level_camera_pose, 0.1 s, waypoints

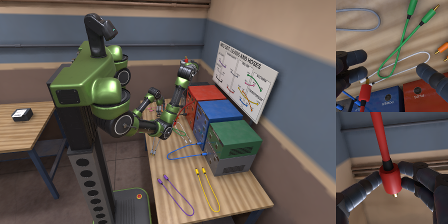R 141 391 1177, -20 6 98, -98 0 -20, 19, tips 0 -20 144, 12 15 146, -12 17 146. L -12 880 1283, 20 98 -6, 32 0 95, 60, tips 0 39 137, 12 -38 139, -12 -38 139. Base. Camera 1061, 2 56 83, 100 -4 0
R535598544480506598402500480019t500500500i500500500m500500500 L497720571520598494532500595060t500500500i500500500m500500500 B500500500

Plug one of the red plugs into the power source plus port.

R535598544479508598402500479004t500522491i500478489m500480491 L497720571520598494531500595059
